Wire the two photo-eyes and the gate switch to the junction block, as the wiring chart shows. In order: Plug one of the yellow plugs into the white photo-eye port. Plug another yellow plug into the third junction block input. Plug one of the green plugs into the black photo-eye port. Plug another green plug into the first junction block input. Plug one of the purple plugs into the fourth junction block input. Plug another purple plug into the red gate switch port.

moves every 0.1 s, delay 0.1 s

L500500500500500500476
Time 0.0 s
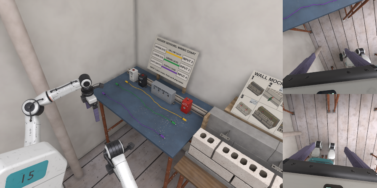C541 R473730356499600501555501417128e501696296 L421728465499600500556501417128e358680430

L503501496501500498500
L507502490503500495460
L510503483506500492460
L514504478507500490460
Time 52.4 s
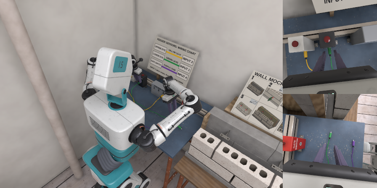C541 R557758492521596480426502433035e568679435 L493763599520596521571501430034e411691554

R517514484500504500500 L489494495500485500500
R514515485500504500500 L487497495500484500500
R512516488500503500500 L486498495500484500500
R509518491500503500500 L484498494500484500500
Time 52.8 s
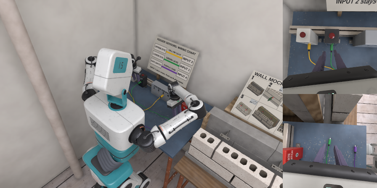C541 R566764484520596479422502438035e573682429 L487759597515596525584501446034e408688553

R507518493500503500500 L483498494499484500500
R505518495500503500500 L482498494499483500500
R502519497500503500500 L481498493500483501500
R501519498 L478498494500484501500
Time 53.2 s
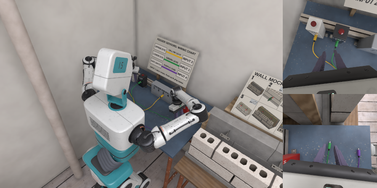C541 R569771481519596478420502441035e575686426 L481758594509596528594501466034e404687552

R500518500 L477499494500484500500e487497496
R500514501 L476499493499484500500
R500511500 L474499492499484500500
L473500492500484500500
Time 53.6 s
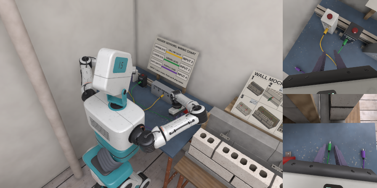C541 R569780480518596477418502442035e576690428 L470757590501596529600501494034e398687551

L471500492500484501500
L470499491499484501500
L469499491499483500500
L467500491500483500500
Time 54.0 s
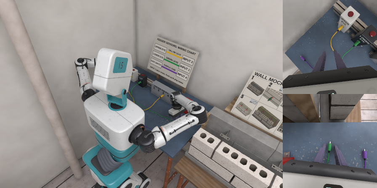C541 R569781480518596477418502442035e576690428 L457757586494596528598501518034e390689549

L465500491500484501500
L464499491500484501500
L463499491500484500500
L461500491499484500500
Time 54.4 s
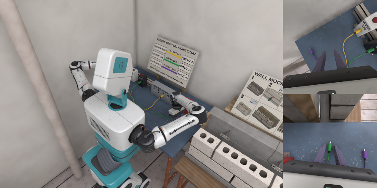C541 R569781480518596477418502442035e576690428 L442756582487596526591501542034e380694544

L460500491499484501500
L462500491500485501500
L465500491500486501500
L472500493500489501500
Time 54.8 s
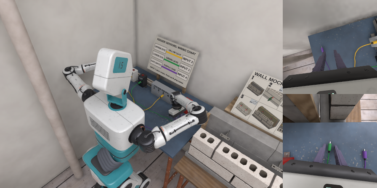C541 R569781480518596477418502442035e576690428 L425756577482596522578500563034e369702537

L480500495500493501500
L489500498500496500500
hold
L500500500
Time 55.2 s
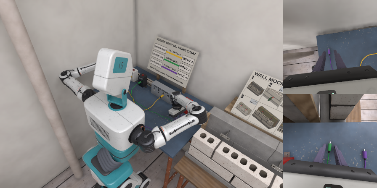C541 R569781480518596477418502442035e576690428 L416756575479596520570500571034e364707533

hold
R500501500500500500465
hold
hold
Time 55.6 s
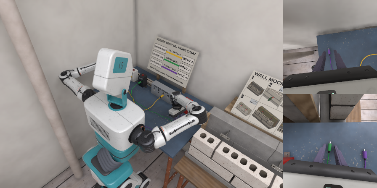C541 R569781480518596477418502442035e576690428 L416756575479596520570500572034e364707533

hold
hold
hold
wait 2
R501494500500496500500
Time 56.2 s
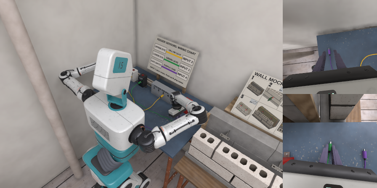C541 R569781480518596477418502442014e576690428 L416756575479596520570501572034e364707533

R500487501500492500500
R499481502500488500500
R498479503499485499500
R497481505500484499500e497485498
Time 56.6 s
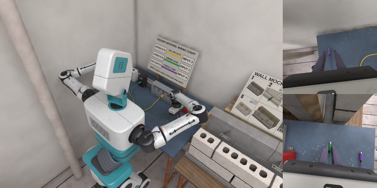C541 R569775481521596480427502431014e576688426 L416756575479596520570501572034e364707533

R496484507501485500500
R493486509501485500500
R491488512502484499500
R489489515502484499500
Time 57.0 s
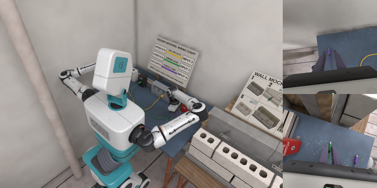C541 R567769484526596487446504416014e575682426 L416756575479596520570501572034e364706533

R487490518502485500500
R486491520502485500500
R484491521502484499500
R483491522503484499500
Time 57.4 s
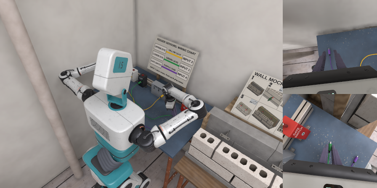C541 R561764492529596497467507406014e573680428 L416756575479596520570501572034e364706533

R483492523503485499500
R483494524502485499500
R483496524502485500500
R483496524504485500500
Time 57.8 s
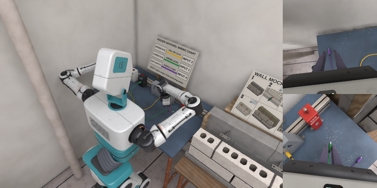C541 R554761502530595507490510401014e569679434 L416756575479596520570501572034e364706533

R484496524505485501500
R483496526505485501500e495499507
R482496528505485502500
R481497529506485502500
